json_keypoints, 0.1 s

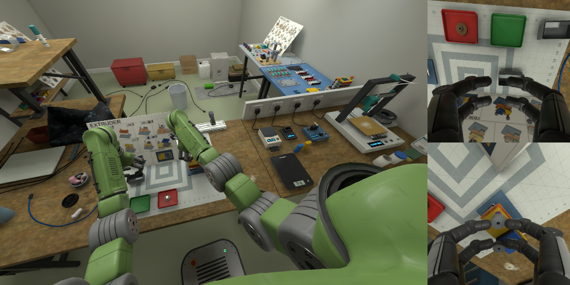R 574 -34 111, -9 -10 -99, 74 -67 0, 19, tips 18 -18 130, 18 17 131, -18 16 130, -18 -17 131. L 543 251 143, 0 -4 -100, 2 100 -4, 22, tips 18 19 131, 18 -19 131, -18 -19 131, -18 19 131. Base. Camera 107 -21 784, 60 -19 -78, -29 -96 0
{"right": {"points": [585.1, -22.3, 230.1, 559.4, -20.7, 111.3, 588.5, -47.1, 111.1], "thumb": [18.0, -18.3, 130.5], "index": [18.4, 17.1, 130.7], "middle": [-18.4, 16.0, 130.5], "ring": [-18.4, -16.6, 130.5]}, "left": {"points": [542.8, 255.5, 263.3, 543.2, 272.2, 142.7, 542.4, 230.1, 144.2], "thumb": [18.5, 19.3, 131.0], "index": [18.4, -18.9, 130.5], "middle": [-18.4, -18.8, 130.6], "ring": [-18.4, 18.7, 130.6]}, "base": [0.0, 0.0, 0.000]}

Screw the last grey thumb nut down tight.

{"right": {"points": [585.0, -22.3, 229.2, 564.9, -25.2, 110.3, 581.4, -41.7, 110.2], "thumb": [18.0, -15.6, 129.4], "index": [18.4, 12.0, 128.6], "middle": [-18.4, 11.8, 128.4], "ring": [-18.4, -12.0, 128.4]}, "left": {"points": [543.0, 255.3, 263.2, 543.5, 272.2, 142.6, 542.6, 230.1, 144.0], "index": [18.4, -18.8, 130.5], "middle": [-18.4, -18.9, 130.5]}}
